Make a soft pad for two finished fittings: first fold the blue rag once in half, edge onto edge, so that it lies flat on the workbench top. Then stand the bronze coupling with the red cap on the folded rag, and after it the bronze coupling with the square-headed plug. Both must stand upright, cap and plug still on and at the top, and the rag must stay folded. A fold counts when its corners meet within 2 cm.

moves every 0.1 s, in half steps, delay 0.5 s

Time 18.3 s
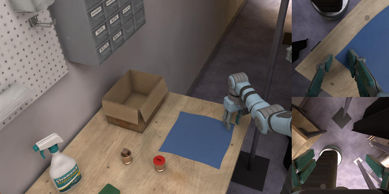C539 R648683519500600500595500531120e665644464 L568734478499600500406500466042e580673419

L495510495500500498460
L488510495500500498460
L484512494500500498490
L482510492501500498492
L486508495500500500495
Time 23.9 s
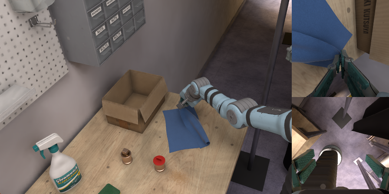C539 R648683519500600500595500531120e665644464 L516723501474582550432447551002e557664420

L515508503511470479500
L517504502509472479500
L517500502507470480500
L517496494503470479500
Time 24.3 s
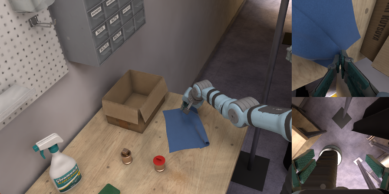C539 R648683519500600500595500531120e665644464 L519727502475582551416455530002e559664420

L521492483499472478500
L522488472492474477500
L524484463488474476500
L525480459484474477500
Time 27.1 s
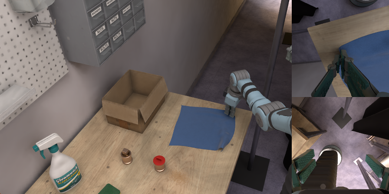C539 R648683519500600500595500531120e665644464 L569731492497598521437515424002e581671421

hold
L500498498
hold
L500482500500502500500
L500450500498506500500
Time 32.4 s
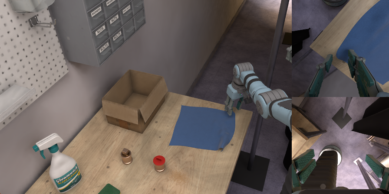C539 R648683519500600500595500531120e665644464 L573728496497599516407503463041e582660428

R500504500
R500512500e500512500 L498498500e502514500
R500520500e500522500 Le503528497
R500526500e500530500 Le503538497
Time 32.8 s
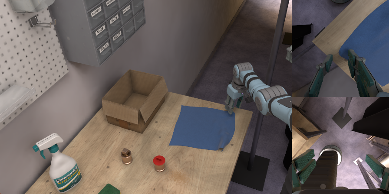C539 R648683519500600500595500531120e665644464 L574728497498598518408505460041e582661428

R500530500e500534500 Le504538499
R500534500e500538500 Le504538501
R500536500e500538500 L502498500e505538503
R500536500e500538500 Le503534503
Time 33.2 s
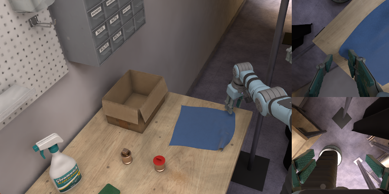C539 R648685519500600500595500531120e666646464 L573728498498598518408505460041e582664428

R500532498e500536500 Le501528504
R500528498e500532500 L500500500e501524506
R500522500e500524500 Le501518504
R500516500e500516500
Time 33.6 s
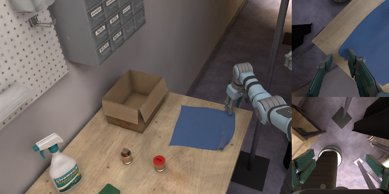C539 R648693519500600500595500531120e665654464 L573728498498598519408506460041e583673427

R500508500
hold
hold
hold
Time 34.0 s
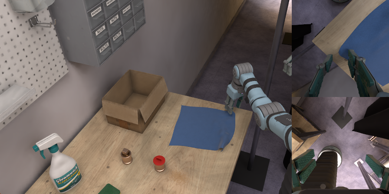C539 R648700519500600500595500531120e665661464 L573728498498598519408506460041e583679428

L500518500491498506500
L502532500484494512500
L502530500488496511500
L502522500
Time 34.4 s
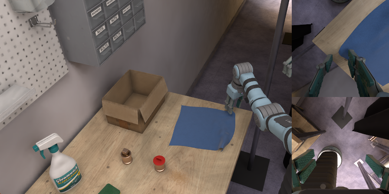C539 R648701519500600500595500531120e665662464 L573728498498598518408505460041e583679428

L500514502
L500508500
hold
L500510500
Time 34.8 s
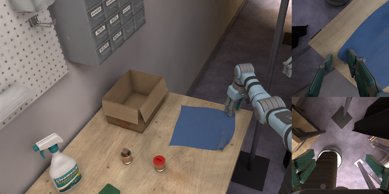C539 R648701519500600500595500531120e665662464 L573733498492599510409497458041e583672432

hold
hold
L496510499500500498460
L488512495500500498460
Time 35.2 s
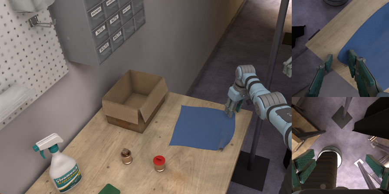C539 R648700518500600500595500531120e665662464 L574734498491599510409496458041e583670432

L484512492501500498461
L484512492
L488512495
hold
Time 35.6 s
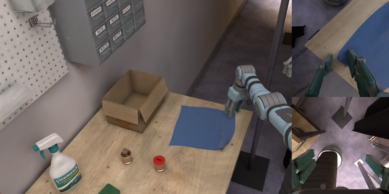C539 R648700518500600500595500531120e665662464 L573734497491599510409496458038e583670432

hold
hold
L486496485495516497500
L477482473491532496500
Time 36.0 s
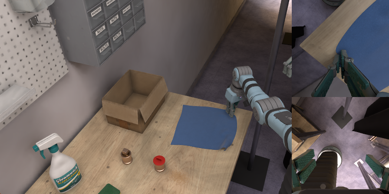C539 R648701518500600500595500531120e665662464 L570734496492599511409497458002e582674430

R498500500 L474474467490538494500
L472470468491540496500
L468468471491542498500
L465468473492542500500
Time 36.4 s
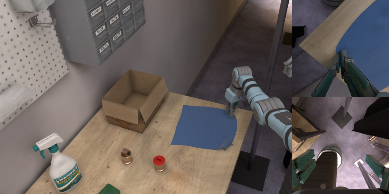C539 R648701519500600500595500531120e665662464 L569734495493599510407497463002e581676430

L464470480494540499500
L463470484496540501500
L454468488497544503500
L445466493499546504500
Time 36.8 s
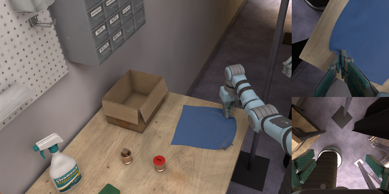C539 R648701519500600500595500531120e665662464 L563727489498600506400499492002e577680427

L433466495501550504500
L420464501503552505500
L411464505506554507500
L407466508506552509500
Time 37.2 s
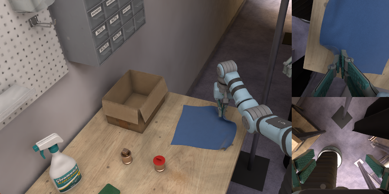C539 R648701519500600500595500531120e666662464 L555721485499600504403498522002e571678427

L408468510509548512500
L410468511510546514500
L420472511510540516500
L429474511512534516500
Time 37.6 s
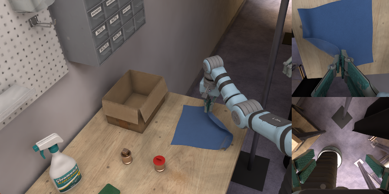C539 R648701519500600500595500531120e666662464 L538713485498600506418495558002e560670427

L447482511512524514500
L463488507507516511500
L481494505504508507500
L495498503
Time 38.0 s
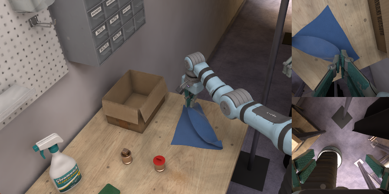C539 R648701519500600500595500531120e666662464 L519707487494599513443486581002e551657427

hold
hold
hold
hold
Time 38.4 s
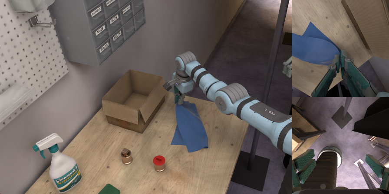C539 R648701519500600500595500531120e665662464 L511704488489597519456478587002e548653426

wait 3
L491510521512500507500
L484522543524500513500
L489526550526500514500
L497524548526500512500
L509524547523496509500
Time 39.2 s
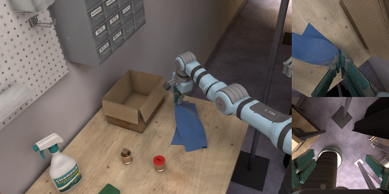C539 R648701519500600500595500531120e665662464 L511704489488597520456477587002e548654426

L519524545521490503500
L528520541522484497500
L534518537521482493500
L522512524513488495500
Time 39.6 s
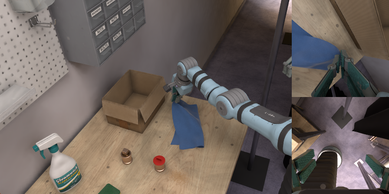C539 R648701519500600500595500531120e665662464 L509709498480592535459460582002e550660425

hold
hold
L500498500502500500500
hold
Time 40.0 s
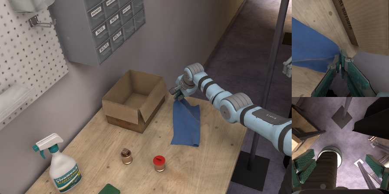C539 R648701519500600500595500531120e665662464 L514714506477586545450449570002e554665426

hold
L517518494499494494500
L535536490495490489500
L537540491495490489500
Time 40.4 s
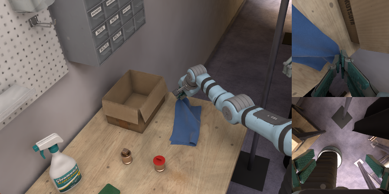C539 R648701519500600500595500531120e665662464 L515715508477585547448448568002e555666426

L530530495496492491500
L524524496496496493500
L518518498497496495500
hold
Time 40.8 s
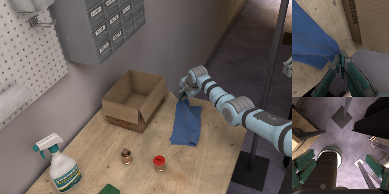C539 R648701519500600500595500531120e665662464 L519719506478587545444451567002e556669426

L502502500
hold
hold
hold
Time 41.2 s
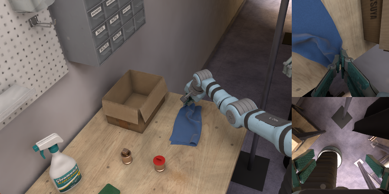C539 R648701519500600500595500531120e665662464 L524724506481589542438456565002e559670426

L498468484487504497500
L496436466476508493500
L498426457471508492500
L501430454473508492500
L507438453473510490500
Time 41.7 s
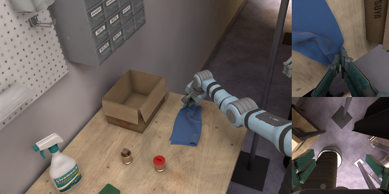C539 R648701519500600500595500531120e665662464 L524725506481589541438457565002e559670427

L512444454471512489500
L519450452471510489500
L525456451475510490500
L517474467484506494500
